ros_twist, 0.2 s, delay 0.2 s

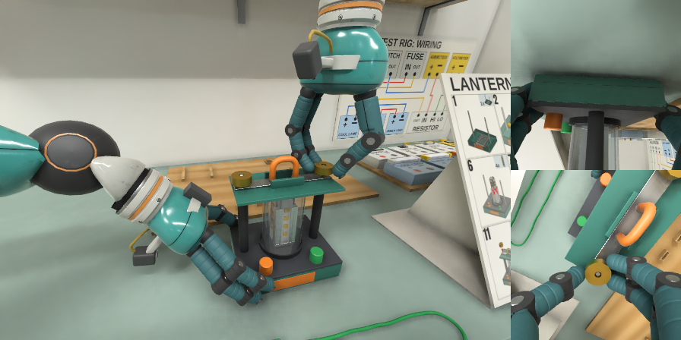R 413 -184 976, 0 0 -100, 83 55 0, 20, tips 0 -19 145, 12 18 147, -12 18 146. L 417 -76 844, -3 -72 -70, 100 -3 0, 103, tips 0 61 146, 12 -59 147, -12 -59 147. Base. Head -16 24. Camera 197 -25 1077, 88 -25 -41, -27 -96 0

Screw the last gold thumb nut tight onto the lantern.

right_twist: {linear: {x: 0.000, y: 0.000, z: 0.000}, angular: {x: 0.00, y: 0.00, z: -0.08}}
right_gripper: {position: 0.002}
right_thumb: {thumb_x: 0.000, thumb_y: 0.015, thumb_z: -0.010}
right_index: {index_x: 0.000, index_y: -0.014, index_z: -0.005}
right_middle: {middle_x: 0.000, middle_y: -0.014, middle_z: -0.005}
left_twist: {linear: {x: 0.000, y: 0.000, z: 0.000}, angular: {x: 0.00, y: 0.00, z: 0.00}}
left_gripper: {position: 0.089}
left_thumb: {thumb_x: 0.000, thumb_y: 0.000, thumb_z: 0.000}
left_index: {index_x: 0.000, index_y: 0.000, index_z: 0.000}
left_middle: {middle_x: 0.000, middle_y: 0.000, middle_z: 0.000}
cmd_vel: {linear: {x: 0.000, y: 0.000}, angular: {z: 0.00}}
head: {pan: 0.00, tilt: 0.00}
